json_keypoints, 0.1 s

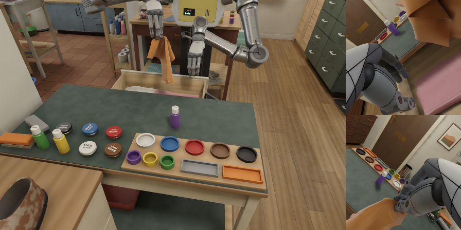R 564 -140 1042, 33 7 -94, 92 22 33, 0, tips 17 42 135, 25 54 136, 10 55 137, -11 51 132. L 491 14 842, 18 5 -98, -98 7 -18, 40, tips 14 -23 135, 25 -79 136, 6 -79 136, -11 -80 131. Base. Camera 1506 62 1376, -77 -11 -63, -15 99 0
{"right": {"points": [525.4, -148.7, 1155.2, 555.2, -142.1, 1038.7, 573.6, -137.8, 1045.4], "thumb": [17.0, 42.1, 135.5], "index": [25.5, 54.3, 135.8], "middle": [9.6, 55.4, 136.8], "ring": [-11.0, 51.1, 131.5]}, "left": {"points": [469.1, 8.4, 960.1, 461.6, 16.6, 837.0, 520.3, 12.3, 847.6], "thumb": [14.0, -22.8, 134.7], "index": [24.9, -79.0, 135.7], "middle": [6.4, -78.8, 135.5], "ring": [-11.4, -79.9, 131.3]}, "base": [0.0, 0.0, 0.000]}

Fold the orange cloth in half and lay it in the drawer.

{"right": {"points": [525.6, -149.0, 1170.9, 556.7, -143.8, 1054.7, 575.2, -140.4, 1061.5], "thumb": [21.8, 77.7, 118.8], "index": [19.9, 34.9, 127.3], "middle": [5.6, 43.3, 130.4]}, "left": {"points": [469.3, 8.4, 960.2, 461.6, 16.6, 837.0, 520.6, 12.2, 847.7], "thumb": [13.6, -22.7, 134.6], "index": [24.8, -79.6, 135.6], "ring": [-11.4, -79.4, 131.2]}, "base": [0.0, 0.1, 0.000]}
